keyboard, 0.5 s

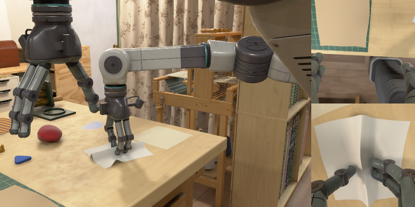R -106 342 817, 0 100 -1, 57 -1 -82, 25, tips 0 -21 143, 12 22 145, -12 22 145. L -159 153 503, 0 100 0, 59 0 81, 126, tips 0 75 145, 12 -74 147, -12 -74 147. Camera 1238, 0 26 97, 100 0 0

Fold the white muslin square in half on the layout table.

R> a3 w4 x14 thumb 0 5 0 index 0 -5 0 middle 0 -5 0
